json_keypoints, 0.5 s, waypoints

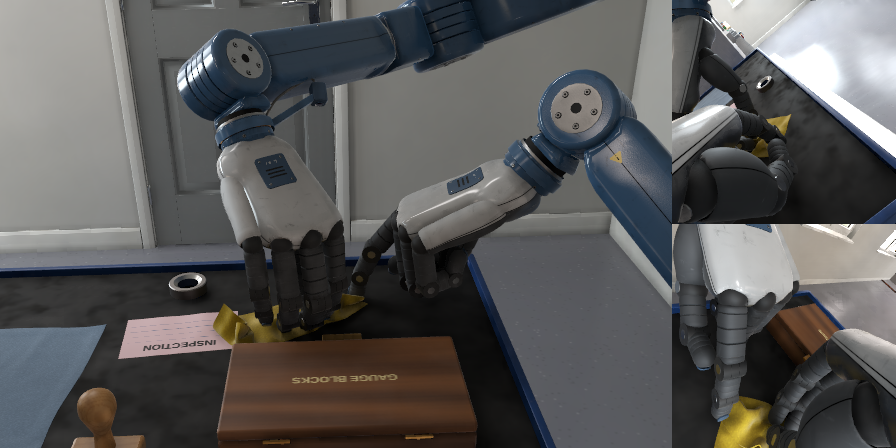R 723 152 20, -5 -2 -100, -46 89 1, 0, tips 22 58 173, 29 79 176, 6 80 176, -18 79 173, -39 81 155. L 581 137 5, 9 -1 -100, -99 10 -9, 0, tips 47 -111 134, 41 -156 172, 8 -57 90, -14 -54 83, -31 -53 77. Camera 702 853 453, -1 -90 -43, -100 3 -2
{"right": {"points": [728.8, 154.3, 139.8, 727.2, 143.3, 19.9, 718.1, 161.1, 20.1], "thumb": [22.4, 58.2, 173.4], "index": [29.2, 78.5, 176.0], "middle": [5.7, 80.0, 175.9], "ring": [-18.1, 78.6, 173.1], "little": [-39.5, 81.1, 155.0]}, "left": {"points": [571.2, 138.3, 124.8, 571.5, 138.0, 4.4, 591.3, 136.1, 6.1], "thumb": [46.6, -111.2, 133.8], "index": [40.6, -156.2, 172.1], "middle": [7.5, -57.4, 90.3], "ring": [-14.2, -53.6, 83.2], "little": [-31.0, -53.1, 77.2]}}

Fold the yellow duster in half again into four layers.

{"right": {"points": [729.2, 154.2, 138.0, 728.1, 141.4, 18.2, 717.4, 162.2, 18.3], "thumb": [21.8, 54.3, 175.5], "index": [29.3, 78.6, 176.0], "middle": [5.6, 80.7, 176.6], "ring": [-18.1, 78.0, 173.1], "little": [-39.4, 80.5, 155.0]}, "left": {"points": [584.2, 125.9, 122.2, 582.4, 126.5, 1.8, 602.3, 124.5, 3.2], "thumb": [46.5, -111.1, 133.8], "index": [40.6, -155.1, 172.7], "middle": [7.6, -57.4, 90.2], "ring": [-13.7, -53.9, 83.0], "little": [-31.2, -53.1, 77.1]}}
